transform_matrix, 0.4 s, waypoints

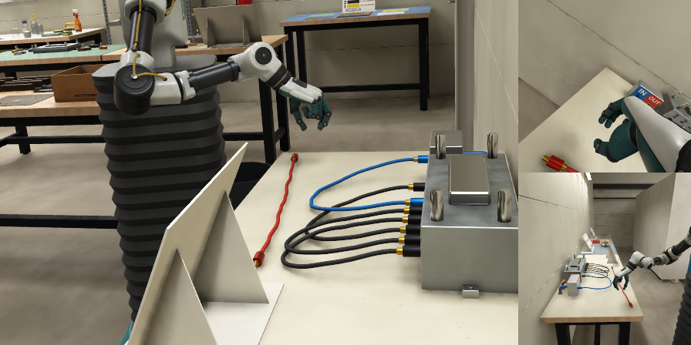R 396 -346 111, 9 13 -99, 98 -17 7, 28, tips 15 26 124, 24 68 125, 6 68 125, -10 41 66, -21 39 60. Base. Camera 267 -2062 521, -1 96 -29, 100 -2 -9
matrix: 0.160 0.983 0.090 0.396 0.976 -0.171 0.133 -0.346 0.147 0.067 -0.987 0.111; gripper: 0.028; thumb: 0.015 0.026 0.124; index: 0.024 0.068 0.125; middle: 0.006 0.068 0.125; ring: -0.010 0.041 0.066; little: -0.021 0.039 0.060
base: 0.000 0.000 0.000

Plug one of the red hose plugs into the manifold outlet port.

matrix: 0.161 0.983 0.090 0.397 0.976 -0.172 0.134 -0.348 0.147 0.066 -0.987 0.110; index: 0.024 0.069 0.125; ring: -0.010 0.041 0.065
base: -0.058 0.041 0.004
